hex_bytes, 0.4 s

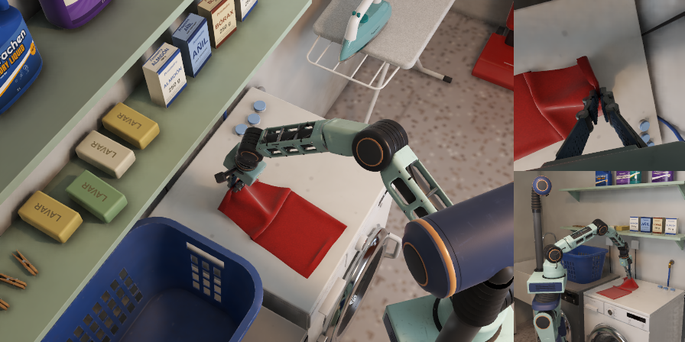R -130 1540 978, -24 95 20, -76 -31 58, 7. Camera 2478, -4 83 55, 100 4 0

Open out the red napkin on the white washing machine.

81396EB0F747800804F50
